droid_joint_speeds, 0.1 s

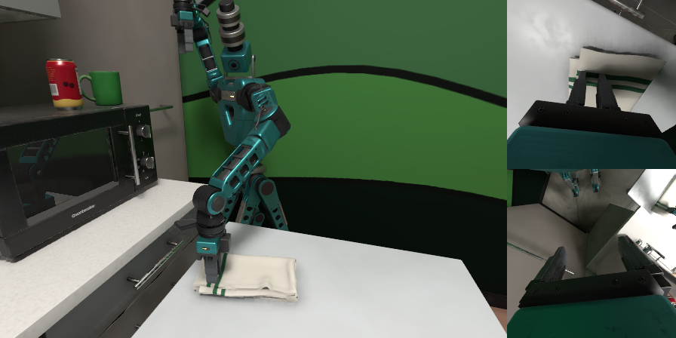R joints 161 1 -109 67 -19 107 -116, 281 34 1362, 0 0 -100, 0 100 0, 94. L joints 69 69 -105 53 -74 59 -55, 396 611 777, 0 0 -100, -56 -83 0, 22. Torso joints 215. Camera 573 1191 1259, -43 -85 -31, -89 45 0

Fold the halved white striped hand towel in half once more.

[0.00, 0.00, 0.00, 0.00, 0.00, 0.00, 0.00, 0.00, -0.10, -0.08, 0.01, -0.12, 0.08, -0.06, -0.07, 0.76, 0.000]
